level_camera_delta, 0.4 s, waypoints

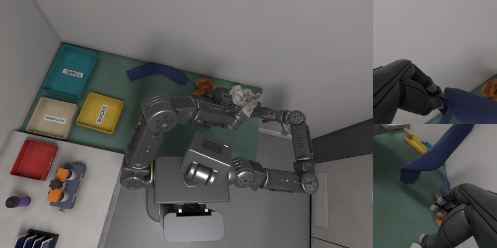R 493 1029 368, -19 98 8, -90 -21 39, 40, tips 13 13 104, 18 66 106, 3 65 105, -10 66 102, -23 68 92. L 231 841 402, -20 92 34, -1 34 -94, 0, tips 10 -32 105, 18 -41 105, 4 -43 106, -11 -38 103, -23 -40 91. Base. Camera 1213, 10 95 30, 99 -11 0

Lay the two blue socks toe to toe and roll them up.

R500500500500500500501t500500500i500500500m500500500r500501500l500501500 L497505503498489497500t510457470i497526485m500513492r500500500 B500500500
